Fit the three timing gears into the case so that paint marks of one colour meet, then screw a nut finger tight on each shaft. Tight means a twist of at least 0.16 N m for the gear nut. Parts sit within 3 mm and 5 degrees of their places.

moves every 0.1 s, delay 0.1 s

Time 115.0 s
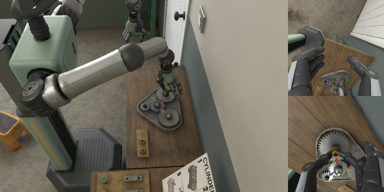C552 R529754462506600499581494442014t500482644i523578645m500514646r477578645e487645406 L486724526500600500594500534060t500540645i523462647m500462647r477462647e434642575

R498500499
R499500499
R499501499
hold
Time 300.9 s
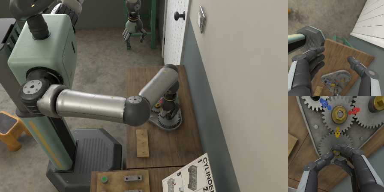C552 R530757423505600504577493563013t500487644i523500641m500518647r477500642e492662361 L486724526500600500594500534060t500540645i523462647m500462647r477462647e435641575

R501501501501516500500
hold
R501500501500502500500
hold
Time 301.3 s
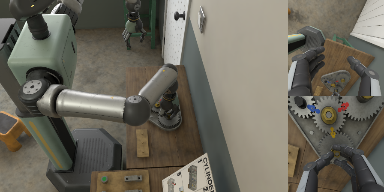C552 R530757423506600503585493552013t500487644i523500641m500518647r477500642e492661361 L486724526500600500594500534060t500540645i523462647m500462647r477462647e435641575

hold
R501500501500504500500
R501501500500506500500t500520491i500499500m500476490
R501500500501507499500
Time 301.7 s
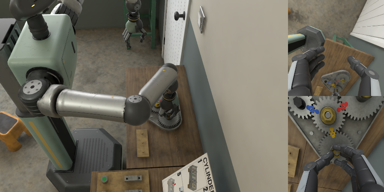C552 R530757424506600503587493549013t500487644i523500641m500518647r477500642e492661361 L486724526500600500594500534060t500540645i523462647m500462647r477462647e435641575

R501500500501508499500
R501500500500506500500
R501500500500505500500t500519491
Rt500518492i500501501m500477491r500501500
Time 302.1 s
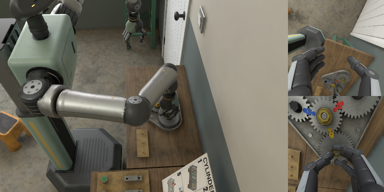C552 R530757424506600503591493542014t500487644i523499641m500518647r477500642e492662361 L486724526500600500594500534060t500540645i523462647m500462647r477462647e435641575

Rt500517492
hold
Rt500517493
Rt500516493i500501500m500478491r500501501
R501500501500505500500e501497505
R501500501500508500500
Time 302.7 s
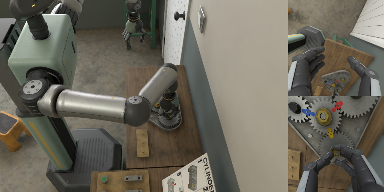C552 R530757424506600503591493541014t500486644i523501642m500518647r477501642e492661362 L486724526500600500594500534060t500540645i523462647m500462647r477462647e435641575

R501500501500509499500e501495505
R501501500500509499500
R501501500500508500500
R501500501501506500500e500499503
